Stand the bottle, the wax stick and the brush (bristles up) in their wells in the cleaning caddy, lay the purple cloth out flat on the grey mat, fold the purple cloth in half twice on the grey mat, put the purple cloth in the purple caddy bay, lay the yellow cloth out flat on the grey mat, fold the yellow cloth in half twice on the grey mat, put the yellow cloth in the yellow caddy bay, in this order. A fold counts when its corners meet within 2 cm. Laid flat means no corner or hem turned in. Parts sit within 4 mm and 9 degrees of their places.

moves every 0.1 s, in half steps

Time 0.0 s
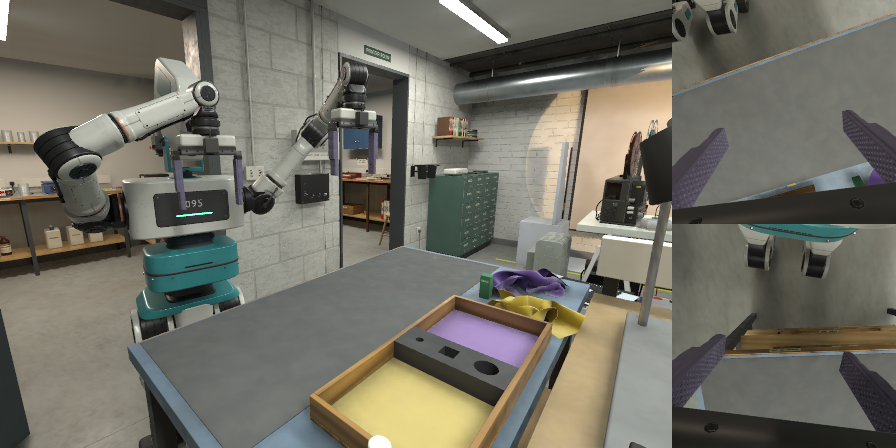C512 R422530456500600500581500558128e369497415 L514512489500600500581500559128e483478548

hold
R500496500 L500496500
R500484500e500484500 L500484500e500484500
R500468500e500466500 L500468500e500466500
R500456500e500456500 L500454500e498456499
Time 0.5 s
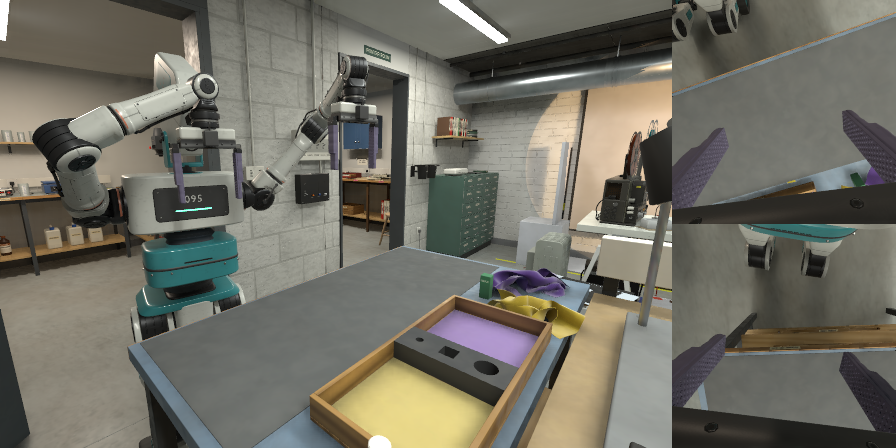C512 R422525456500600500581500558128e369493415 L514506489500600500581500559128e483475548

R500448500e500454503 L500446500e497454495
R500452500e500456503 L500452500e500458497
R500458500e500458500 L500460500e500460500
R500460500e500460500 L500462500e500460500
R500460500e500460500 L500460500e500460500
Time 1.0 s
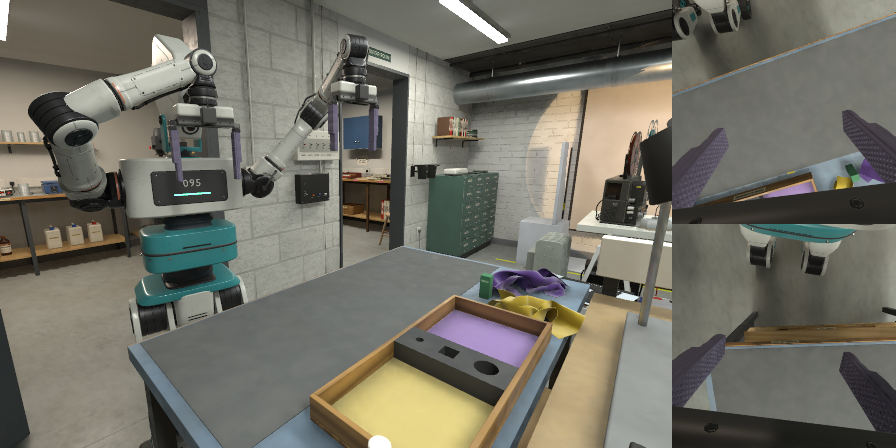C512 R422513456500600500581500558128e369481416 L514495489500600500581500559128e483463547

R500462500e500462500 L500462500e502460501
R500464500e501462498 L500464500e500460503
R500472500e499466494 L500472500e504464508
R500486500 L500486500
hold
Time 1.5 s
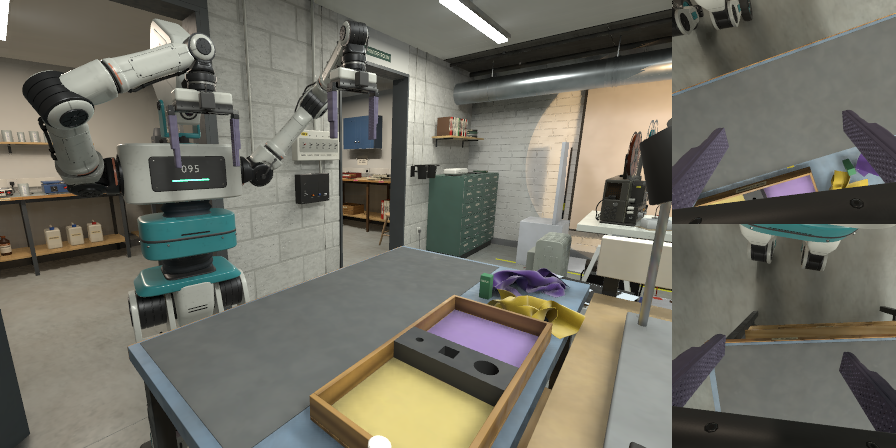C512 R421505457500600500581500558128e369472415 L514487489500600500581500559128e484453548

hold
hold
hold
hold
B500500503
B500500510
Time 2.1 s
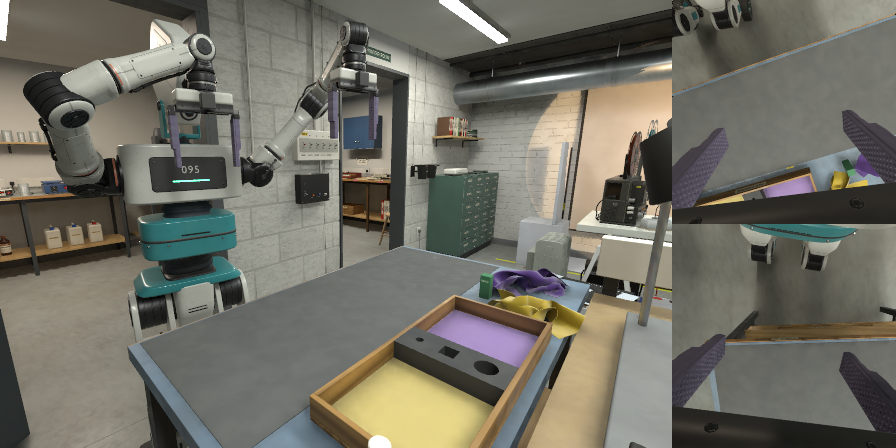C512 R422505457500600500581500559128e370472415 L515487490500600500581500559128e483454548

B500500518
B500500527
R502500501 L500500503 B500500535
B500500542
B500500548
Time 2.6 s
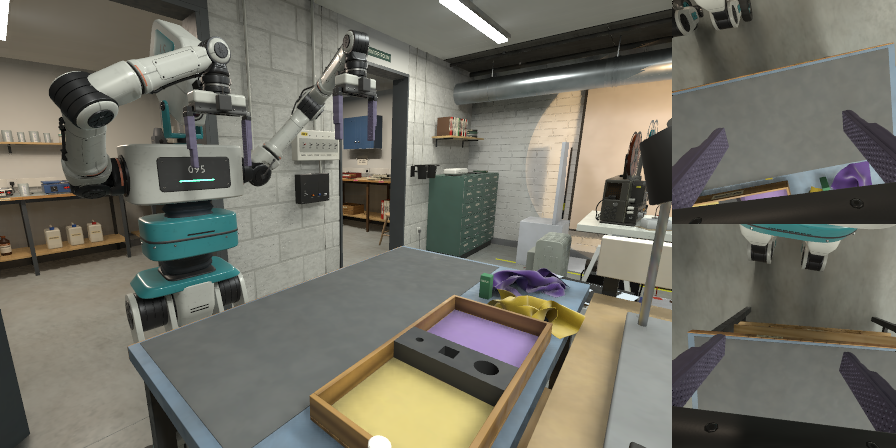C512 R429505463500600500573500569128e381472415 L517487508500600500572500569128e479454560

L502500501 B500500555
B500500561
L500500503 B500500566
B500500570
B500500574
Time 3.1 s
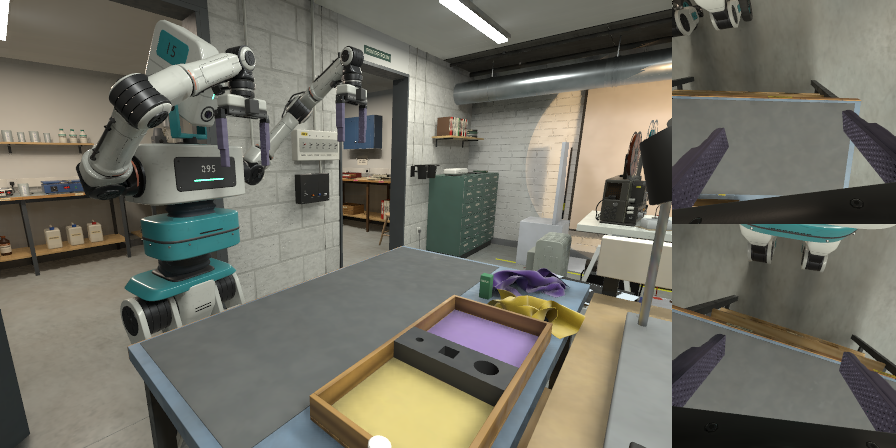C512 R441505479500600500553500584128e406472420 L515487544500600499553500585128e466454584

B500500577
R500500503 B500500579
B500500581
R500500500 B500500581
B500500580
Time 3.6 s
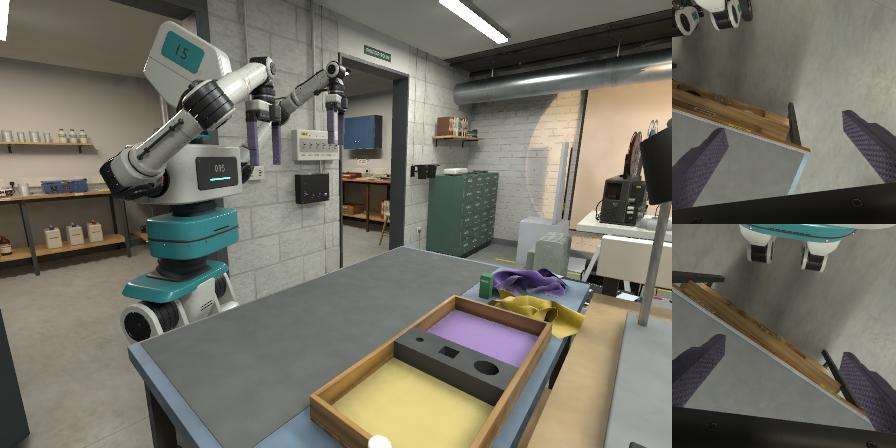C512 R450505501500600500525500597128e434472434 L500487585500600499524501597128e441454609

B500500579
B500500577
B500500574
B500500570
B500500565
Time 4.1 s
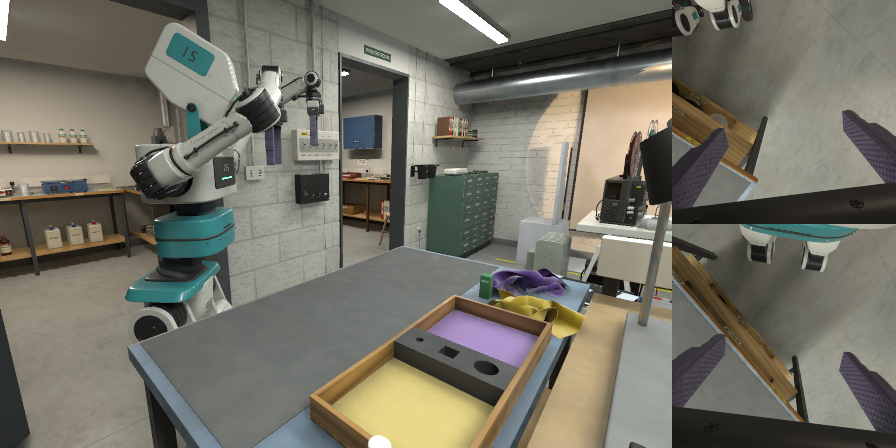C512 R451505522500600499497501600128e455472454 L475487618500600499496501600128e411454624

B500500559
B500500554
B500500548
B500500541
L501500498 B500500533
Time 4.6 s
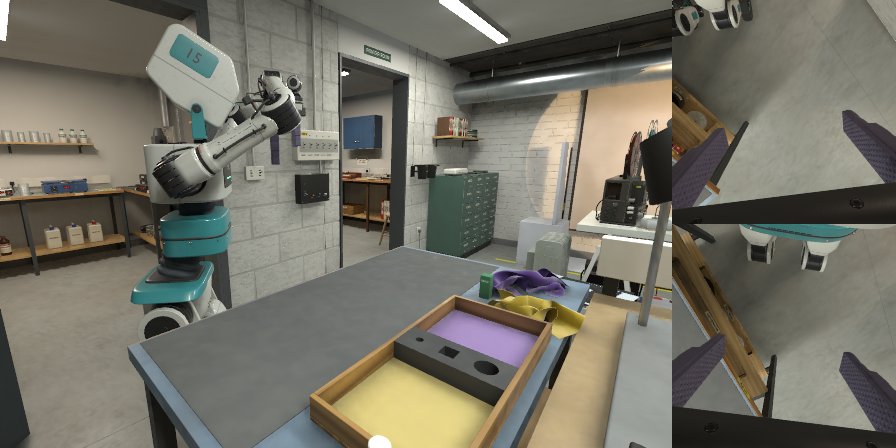C512 R449505537500600499478501598128e466472471 L454487635500600499477501597128e389454629

B500500525
R501500498 B500500517
L503498497 B500500509
B501500500
R500500497 L501500498 B504500491
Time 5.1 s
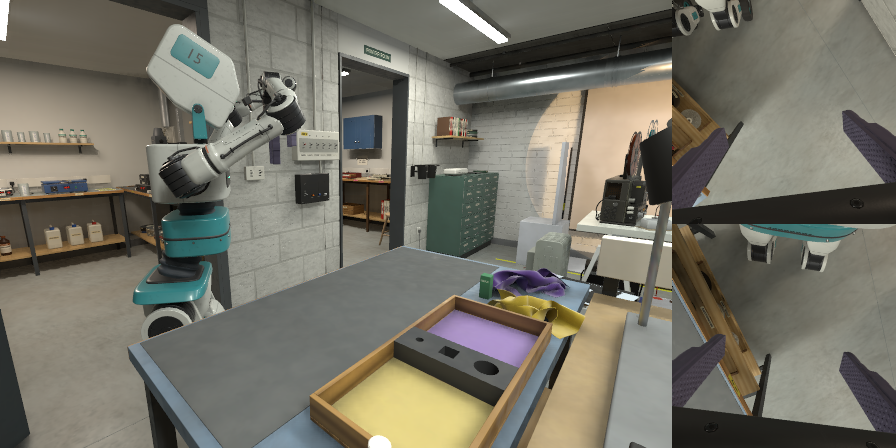C512 R448505539500600500474500597128e469472476 L450487637500600500474501596128e384454629

R501500498 B508500482
B511500473
R503500500 B515499464
L503500500 B519499456
L504500498 B523499448
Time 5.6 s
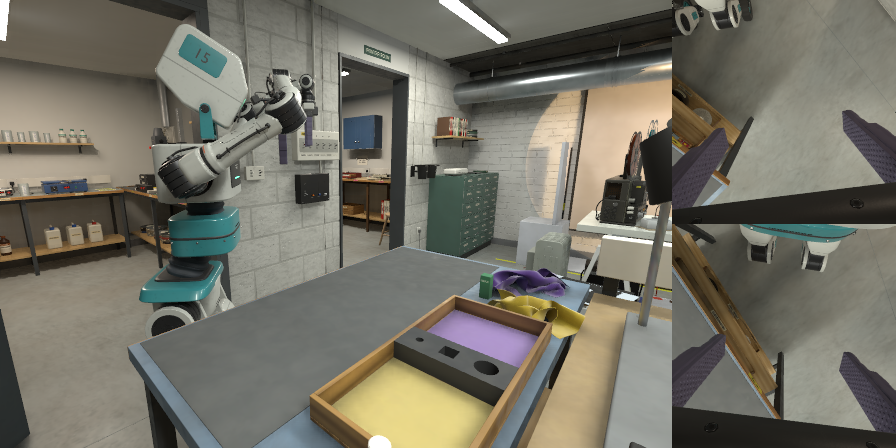C512 R458505531500600500487500599128e470472467 L474487628500600500487500599128e404454629

B525499441
R501500498 B527498435
R500500497 B529498431
B531498427
L501500498 B533498423
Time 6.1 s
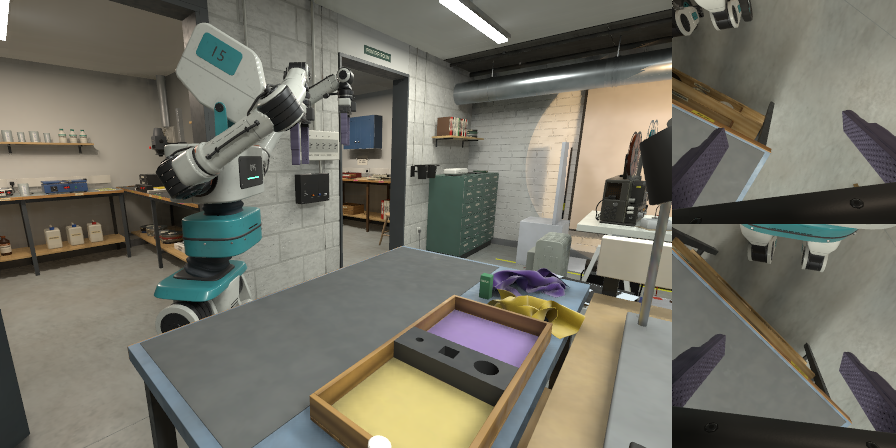C512 R473505513500600500511500599128e470472447 L511487604500600500510500599128e447454620

L501500498 B534498421
B534498421
B533497421
B533497422
B532498425
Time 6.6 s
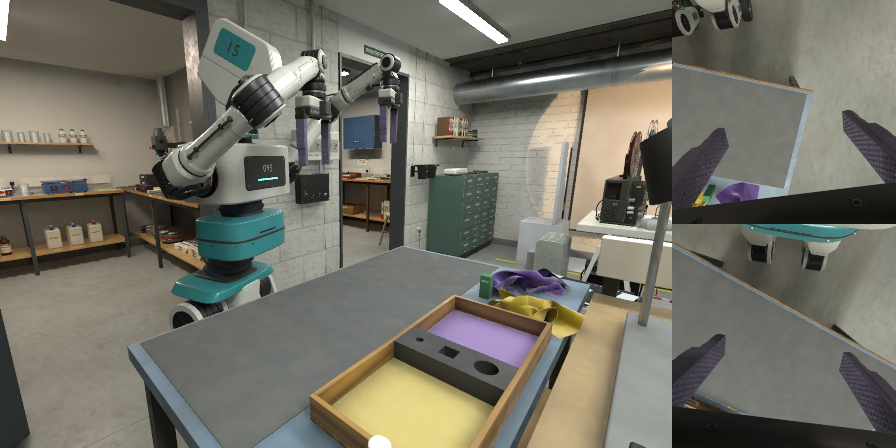C512 R486505485500600500540500592128e463472423 L550487560500600500540500592128e493454595

B530498429
B528498434
B526498439
B523499446
B520499453
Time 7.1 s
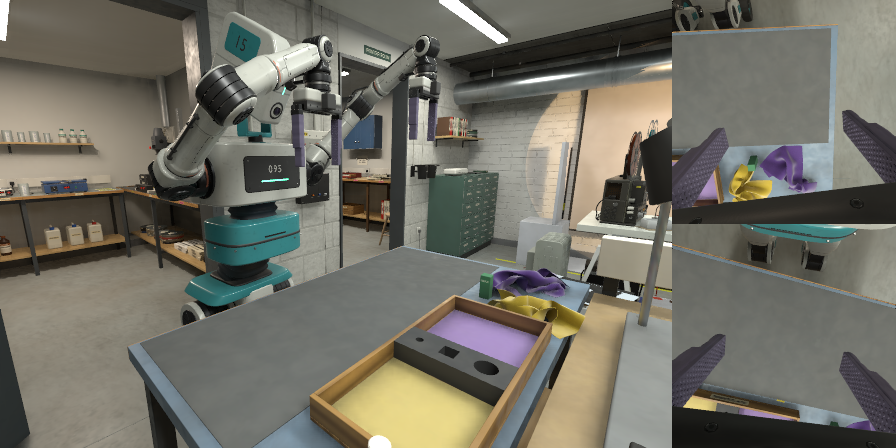C512 R490505459500600500563500578128e452472407 L572487514500600500563500578128e524454566

B516500461
B512500470
R500500503 L499500504 B509500479
B505500488
L500500503
